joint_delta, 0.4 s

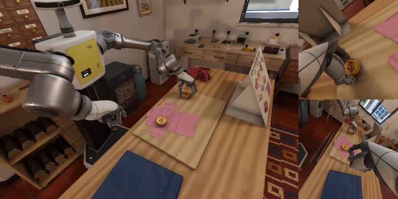R joints -48 133 46 107 152 -46 -57, 538 -333 217, 0 0 -100, 34 94 0, 0, tips 27 86 102, 31 118 131, 5 44 71, -11 41 63. L joints 54 54 -64 110 36 -71 72, 689 209 34, 0 0 -100, -100 0 0, 53, tips 13 -14 134, 25 -85 135, 7 -82 135, -11 -43 68. Torso joints 731. Base. Camera 824 -561 581, -38 70 -61, 90 42 -8

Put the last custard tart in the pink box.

R503499500499500497501500t500500500i500500500m500500499r500500500 L513505496507510495505485t500494499i499504499m500502500r500499496 T498 B500500500
